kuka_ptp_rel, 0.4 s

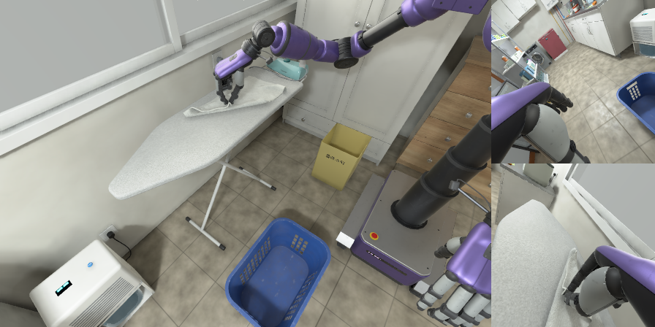R joints -16 38 50 98 34 -71 9, 454 -1035 922, 5 -4 -100, 74 -66 7, 0, tips 27 71 216, 28 97 218, 12 78 110, -18 74 98, -39 74 89. L joints 20 5 -49 100 -10 -85 49, 662 -5 792, 0 0 -100, -100 0 0, 168, tips 26 18 216, 37 -182 218, 7 -183 219, -22 -184 213, -49 -181 180. Torso joints 602. Camera 1195 -330 1591, -51 -42 -75, -62 78 -1

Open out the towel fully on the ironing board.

R: PTP_REL {A1 3.28, A2 1.24, A3 -2.30, A4 3.37, A5 -5.33, A6 -7.09, A7 8.49}
R: SET_thumb({thumb_x 0.8, thumb_y 1.8, thumb_z -0.8})
